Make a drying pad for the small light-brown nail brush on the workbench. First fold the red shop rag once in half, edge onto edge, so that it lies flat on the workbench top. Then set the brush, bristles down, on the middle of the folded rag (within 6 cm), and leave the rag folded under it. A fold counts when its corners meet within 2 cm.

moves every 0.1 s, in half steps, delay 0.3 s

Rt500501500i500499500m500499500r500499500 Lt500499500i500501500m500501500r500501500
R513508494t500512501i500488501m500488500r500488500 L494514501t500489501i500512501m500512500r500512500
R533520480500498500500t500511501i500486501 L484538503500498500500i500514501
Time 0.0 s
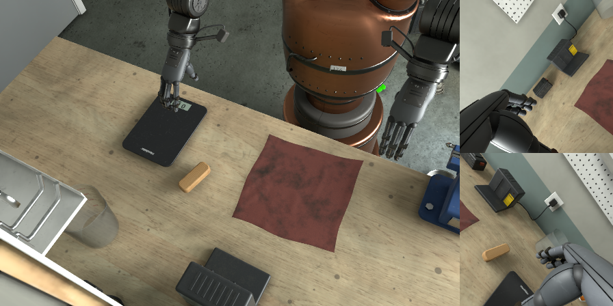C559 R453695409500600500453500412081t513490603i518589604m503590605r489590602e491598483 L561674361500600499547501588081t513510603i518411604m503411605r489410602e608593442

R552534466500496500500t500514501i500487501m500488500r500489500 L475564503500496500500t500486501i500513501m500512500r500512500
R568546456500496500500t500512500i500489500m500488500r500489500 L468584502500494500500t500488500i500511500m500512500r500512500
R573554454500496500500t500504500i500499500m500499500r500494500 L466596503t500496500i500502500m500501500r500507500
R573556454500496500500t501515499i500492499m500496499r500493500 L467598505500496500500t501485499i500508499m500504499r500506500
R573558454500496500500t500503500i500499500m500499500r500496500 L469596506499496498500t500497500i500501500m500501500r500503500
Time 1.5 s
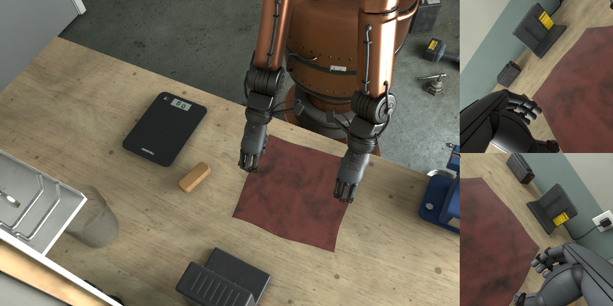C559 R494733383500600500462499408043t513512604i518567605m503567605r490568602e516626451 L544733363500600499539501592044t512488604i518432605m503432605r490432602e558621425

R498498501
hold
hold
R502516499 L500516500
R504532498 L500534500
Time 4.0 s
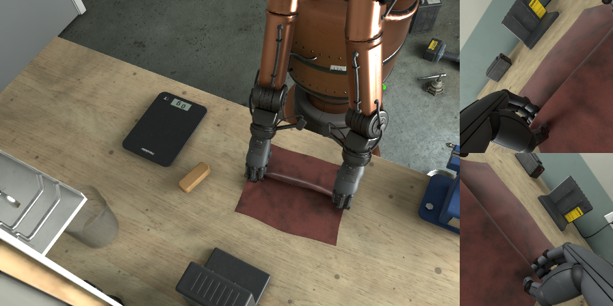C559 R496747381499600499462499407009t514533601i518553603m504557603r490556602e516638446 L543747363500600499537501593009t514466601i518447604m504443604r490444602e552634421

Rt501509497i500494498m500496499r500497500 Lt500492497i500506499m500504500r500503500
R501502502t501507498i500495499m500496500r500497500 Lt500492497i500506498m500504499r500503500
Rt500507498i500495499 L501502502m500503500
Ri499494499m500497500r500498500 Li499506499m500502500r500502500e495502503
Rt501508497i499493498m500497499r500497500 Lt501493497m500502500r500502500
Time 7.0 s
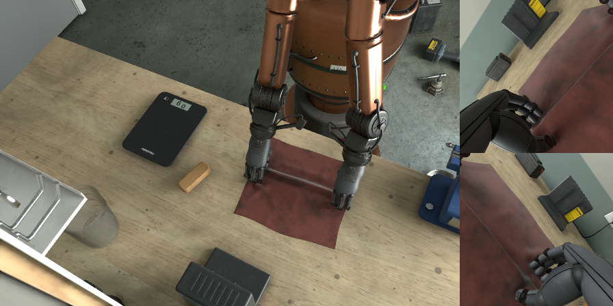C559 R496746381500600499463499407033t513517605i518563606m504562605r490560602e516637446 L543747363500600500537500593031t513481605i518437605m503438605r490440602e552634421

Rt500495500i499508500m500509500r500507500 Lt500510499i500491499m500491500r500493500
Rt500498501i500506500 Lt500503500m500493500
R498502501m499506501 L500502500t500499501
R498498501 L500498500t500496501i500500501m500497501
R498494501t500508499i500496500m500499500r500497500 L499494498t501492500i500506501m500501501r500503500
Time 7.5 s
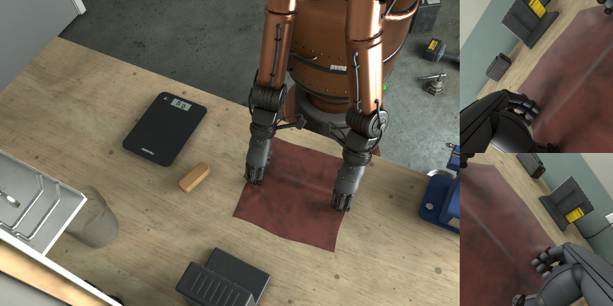C559 R496747381500600499463500407047t512509604i517570605m504569605r490566602e515637446 L543747363500600500537500593049t512492604i518430605m503431605r490435602e552634422

R498488496t501516498i500490500m500495500 L497488495t501485499i500511500m500505500
R497486493t501522496i500486499m500492499 L497484493t501480497i500514499m500508499
R497490495t500495500i500499500m500497500r500502500 Lt500504500i500500501m500503500r500498500
Li500496501
hold
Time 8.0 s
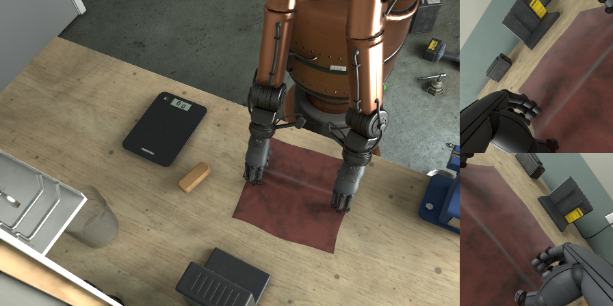C559 R496745381500600500463500407038t513518604i517567605m503571605r490566603e515636447 L543745362500600500537500593039t513483604i518434605m503430605r490434602e553633422

hold
R497504495t500499500i500499500m500499500r500500499 L497502490t500501500m500501500
R495508489i500499500 L493508481
R496514491498502501500 L493514486498500501500r500501500
R498516496 L498518496
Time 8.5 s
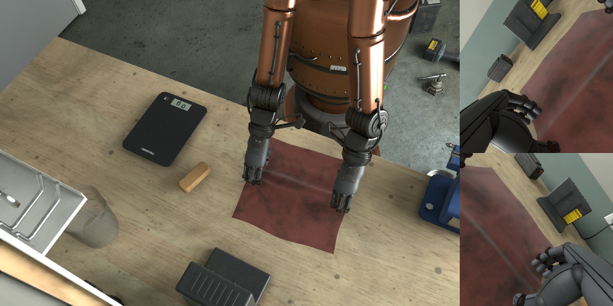C559 R496744380500600500463500407045t513511604i517568605m503569605r489569603e515636447 L543745362500600500537500593045t513489604i518432606m503432605r490431602e553632422

R503510501 L500510500
R501508502r500500501 Lm500499500
hold
Rr500496500 L501508502i500501499r500504500
Rt501508500i500496500m500498500r500494500 Lt500492500i500505500m500502500r500506500
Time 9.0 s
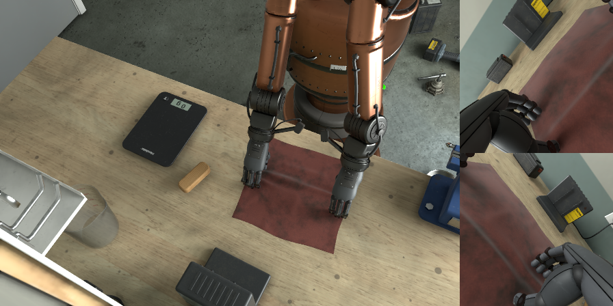C559 R495747379500600499463499407043t513511604i517567605m503567605r489568602e516639446 L542747359500600498537502593044t513489604i517432606m503433605r490432602e553635420

Rt501516498i500492499m500496499r500494500 Lt501484498i500509499m500504499
Rt502522496i500489498m500495499 Lt501479496i500511498m500506499
Rt501520496i500490498m500494499r500497500 Lt501481496i500511498m500507499r500503500
R501506502t501514497i500491499m500494500r500495500 Lt501488497i500510499m500507500r500505500
Rt500504499i500495500m500495500r500494500 Lt500496500i500505500r500506500
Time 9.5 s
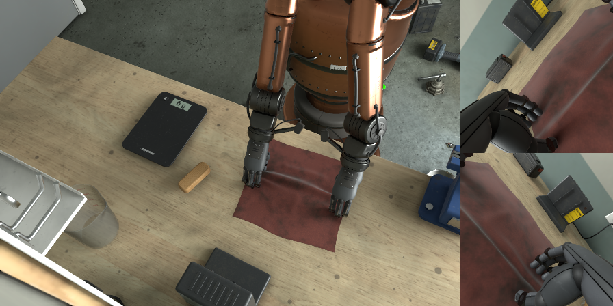C559 R495747379500600499463499407032t513518604i517562605m503564604r490563602e516639446 L542747359500600499537501593032t513481604i517437605m503435604r490438602e553635420

Rt500497502i500498501m500497501r500494500 Lt500502502m500503501r500506500
Rt499495502r500496500 Lt499505502r500505500
Rt499494502i500501501m500500501r500499500 Lt499506502i500499501m500500501r500501500
Rt499491502i500504501m500501501r500503500 Lt499509502i500496501m500498501r500497500
Rt499490502i500506501m500502501r500505500 Lt499511502i500494501m500497501r500494500
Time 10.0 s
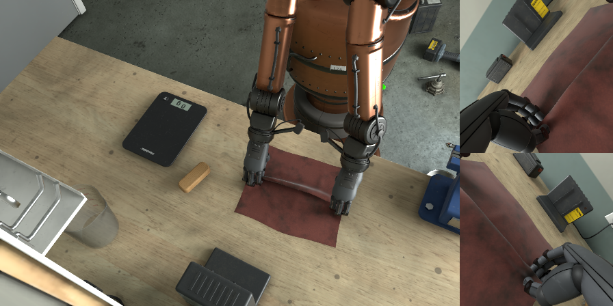C559 R495747378500600499463499407009t514533601i517554603m503557604r490556602e516639446 L542747359499600498537502593009t514467601i517447604m504443604r490444603e553635420

Rt500491502m500503501 Lt499511502i500494501m500497501
Rt500491502i500506501 Lt500510502i500494501m500497501
Rt500496501i500503501m500502501r500497500 Lt500505502i500497501r500503500
Rt500505499i500497500m500499500r500494500 Lt501494499i500502500m500501500r500506500
Rt501513497i500492499m500496499r500495500 Lt501486496i500508498m500504499
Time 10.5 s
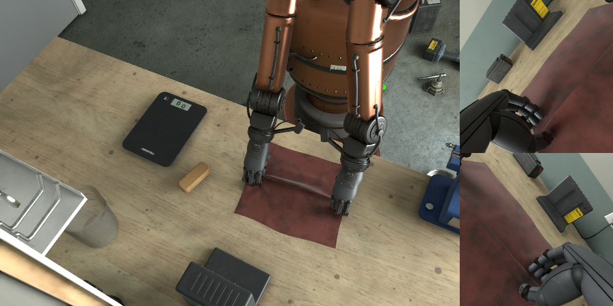C559 R495747378500600499463499407021t513524603i517558605m503558605r490559602e516639446 L542747359500600499537502593021t513476603i517443605m504442605r490441603e553635420

Rt502518494i500489497m500494498 Lt502481494i500511498m500506499
R501506502m500495499r500499500
Rt501507498i500495499r500498500 Lt501493498i500504499r500502500
Rt500504499i500497499m500498500 Lt500495499i500504499m500502500r500503500
Rt500504499i500496499m500498500r500498500 Lm500502500
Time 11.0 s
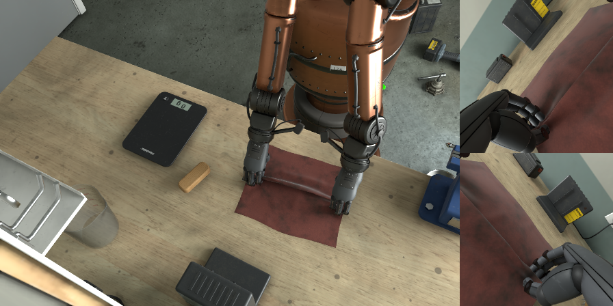C559 R495747378500600499463499407009t513533601i517553604m503556604r490554602e516639446 L542747359500600499537501593009t513467601i517447604m504445604r490446603e553635420

Rt500505499i500495499m500497500r500498500 L501504502t500495499i500506499m500503500r500502500
R501502502t500506498i500494499r500498500 Lt500494498i500507498r500502500
Rm500498500r500498500 L501504502m500503499r500502500
Rt500507497i500493498m500497499r500497500 Lt500493497i500508498m500503499r500503500
hold
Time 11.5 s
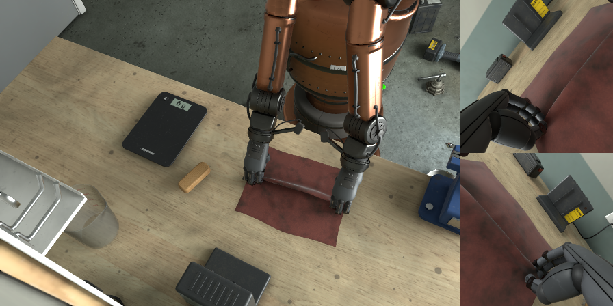C559 R495747378500600499463499407000t514538600i517551603m503551603r490552602e516639446 L542747359500600499537501593000t514461600i518450604m504449604r490449603e553635420

R501502502i499492498m500498500 L499502503t500492497
Rm500498500 Lm500503500
Rt501508497r500499500 Li499509497r500501500
Ri500492497m500498499 Lt501491496m500503499
Ri500491497m500497499r500498500 L501504502m500503499r500502500
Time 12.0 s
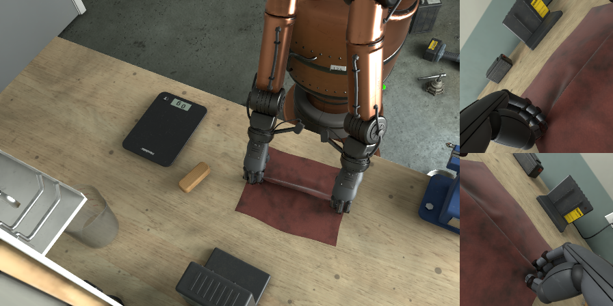C559 R495747378500600499462499407000t514539600i518550604m503549603r490548602e515639446 L542747359500600499537501593000t514461601i518450604m504451603r490452603e553635420

Rt501509496
R501496502 L502496504
R502482504 L502484504
R503460507 L503460505t501490496i499510497
R506436513t501510496 L504434513
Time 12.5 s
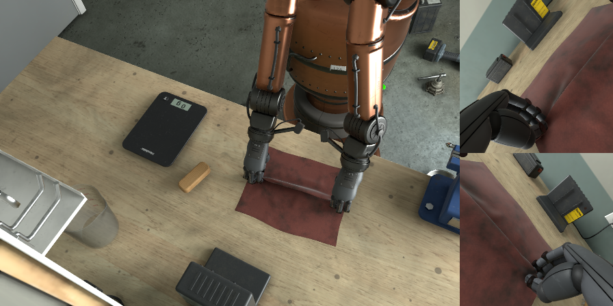C559 R495747378500600499463499407000t514538601i518550604m503548604r490547602e515639446 L542747359500600499537501593000t514461601i518450605m503452604r490454603e553635420

R510418520 L509416522m500503499
R512406530 L513406532t501489495i500511496r500501500
R515404541 L518404542502500499500
R521410552502500499500i499490497m500497499 L522408554
R522422556r500499500 L522422556m500503499
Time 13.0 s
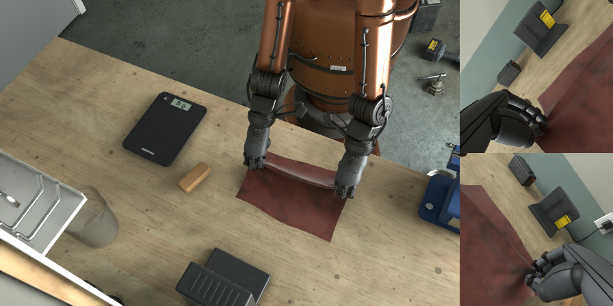C559 R496731382500600499463499407000t514539601i518550605m503548604r490546602e517627450 L543731363500600499537501593000t514461601i517450605m503453604r490454603e557623424

R522442550 L521442552e525444552
R515466535 L515464535e517466536
R505486515t502511495i500489496 L507486514e510486515
Le501498502
R499500498m501497499 L499500498502500499500
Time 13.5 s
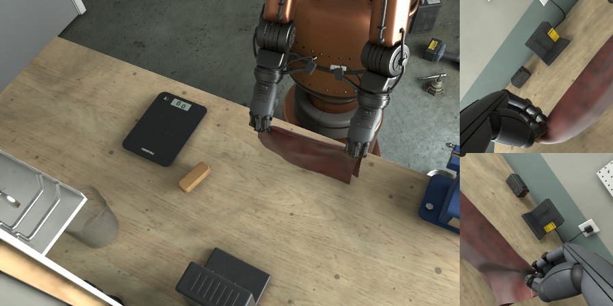C559 R502711395500600499463499407000t513538601i517550605m503548604r490545602e523606464 L549711377500600499537501593000t514461601i518450605m503453604r490455603e566601439

Lr500501500
hold
hold
hold
hold
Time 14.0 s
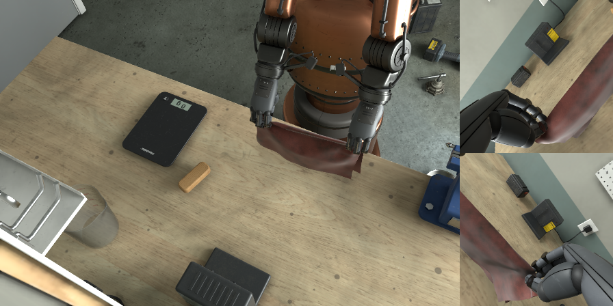C559 R502710396500600500463500407000t514538601i517550605m504548604r490545602e523604466 L549710378500600500537500593000t514461601i518451605m503453604r490456603e567599441

hold
hold
hold
hold
hold
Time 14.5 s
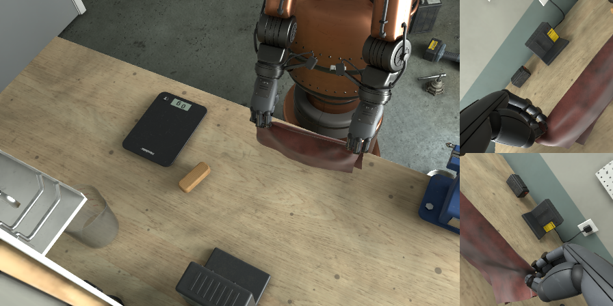C559 R502710396500600500463500407000t514538601i517550605m504548604r490545602e523604466 L549710378500600500537500593000t514461601i518451605m503453604r490456603e567599441

hold
hold
hold
hold
hold
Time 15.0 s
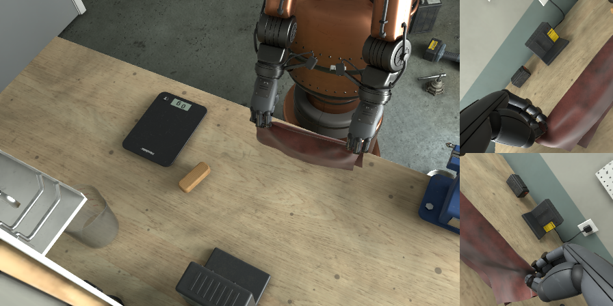C559 R502710396500600500463500407000t514538601i517550605m504548604r490545602e523604466 L549710378500600500537500593000t514461601i518451605m503453604r490456603e567599441

hold
hold
hold
hold
hold
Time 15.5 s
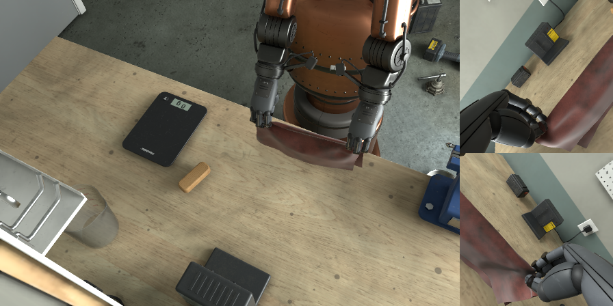C559 R502710396500600500463500407000t514538601i517550605m504548604r490545602e523604466 L549710378500600500537500593000t514461601i518451605m503453604r490456603e567599441

hold
R500510500 L500504500
R499522498 L499508498
R498528496 L498512496
R498528496 L498516496
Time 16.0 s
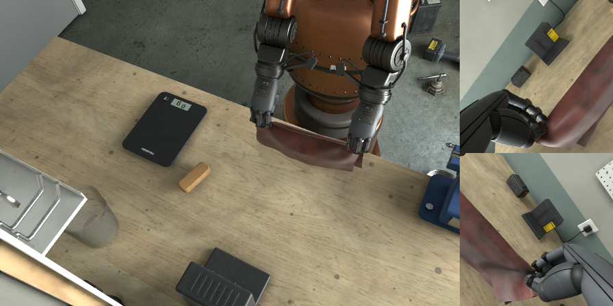C559 R502710396500600500463500407000t514538601i517550605m504548604r490545602e523604466 L549710378500600500537500593000t514461601i518451605m503453604r490456603e567599441

R499522498 L499520498
R499516498 L500520500
R501510497 L501522502
R499506498 L502522504
L503520505
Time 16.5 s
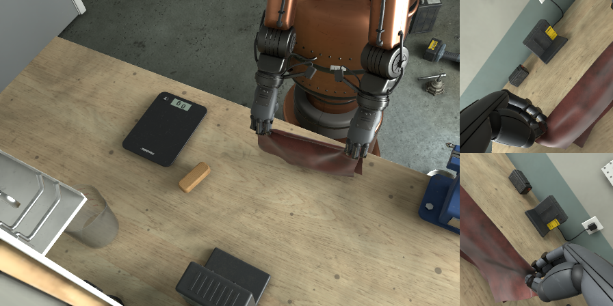C559 R502717395500600500463500407000t514538601i517550605m504548604r490545602e522608462 L549714377500600500537500593000t514461601i518451605m503453604r490456603e565602438

R500502500 L503518507
R499502498 L503516507
L503512505
L502508504
hold
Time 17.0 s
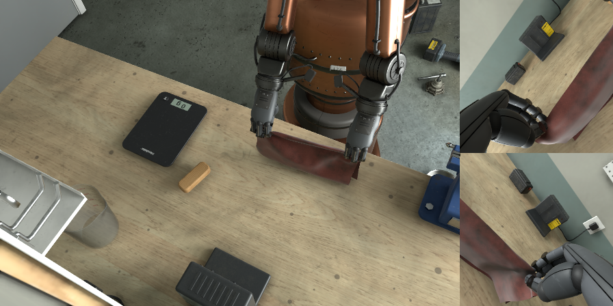C559 R502719395500600500463500407000t514538601i517550605m504548604r490545602e522610461 L549720378500600500537500593000t514461601i518451605m503453604r490456603e561606436

hold
L500498500
R500500500
hold
hold
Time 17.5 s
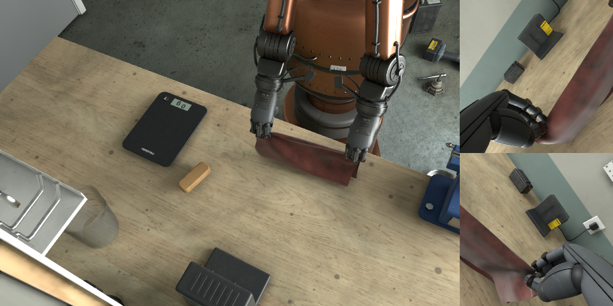C559 R501719395500600500463500407000t514538601i517550605m504548604r490545602e521610461 L549722379500600500537500593000t514461601i518451605m503453604r490456603e560608436

hold
hold
hold
hold
hold
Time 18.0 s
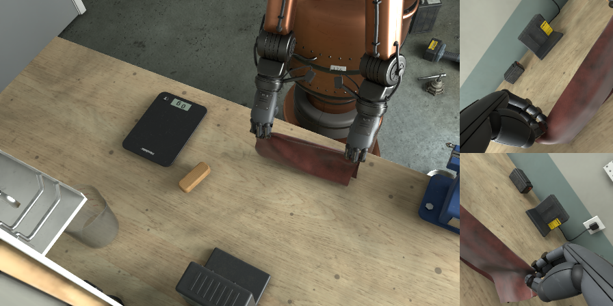C559 R501719395500600500463500407000t514538601i517550605m504548604r490545602e521610461 L549721378500600500537500593000t514461601i518451605m503453604r490456603e560608436

R494500496502500499500 L492500493
R489502492 L486500485502500499500
R487506486504500498500 L487504482504500498500
R490510483 L489506481
R490516478502500499500 L490514478502500499500
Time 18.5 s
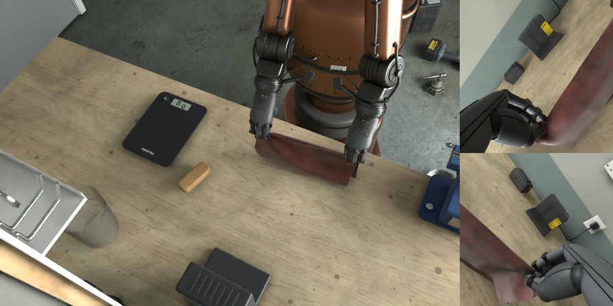C559 R501719394501600501463501407000t514538601i517550605m504548604r490545602e521610461 L548722377500600500537499593000t514461601i518451605m503453604r490456603e560608435

R489524472504498498500 L491522476504500498500
R486534467 L488530470504500500500
R484540463502500499500 L485536465
R485546460502502499500 L484542463502500499500
R485550460504500498500 L484546463504500498500
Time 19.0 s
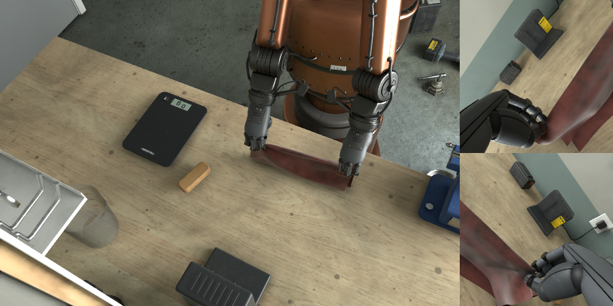C559 R497724388502600504463504407000t514538601i517550605m504548604r490545602e518616457 L545726371502600504537496593000t514461601i518451605m503453604r490456603e560612431

R484550461 L484546461504500498500
R484548463502500499500 L484544463502500499500
R487544468 L488540470502500499500
R491536476502500499500 L491532478502500499500
R496520487 L494516487
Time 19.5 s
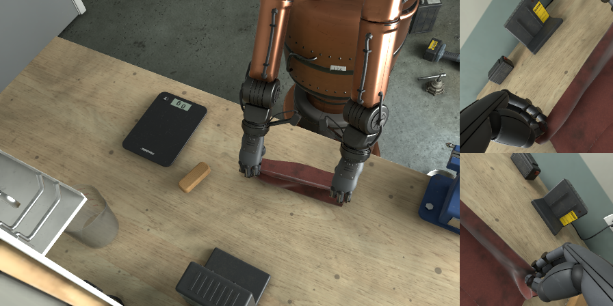C559 R493737377503600507463507407000t514538601i517550605m504548604r490545602e515631448 L541738360503600507537493593000t514461601i518451605m503453604r490456603e561624421

hold
hold
hold
hold
hold
